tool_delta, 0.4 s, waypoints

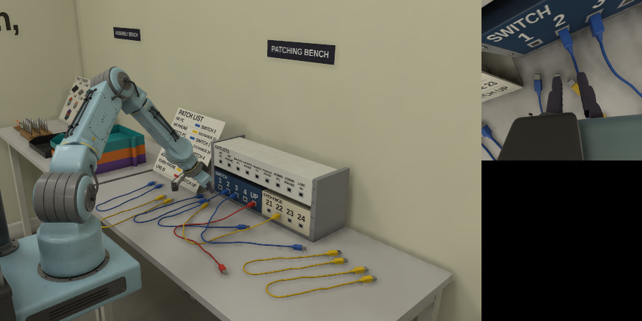R -120 631 1484, 48 83 29, 51 0 -86, 22. Base. Camera 1446, 0 33 94, 100 0 0

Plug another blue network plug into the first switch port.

R467469500493500510500 B500500500
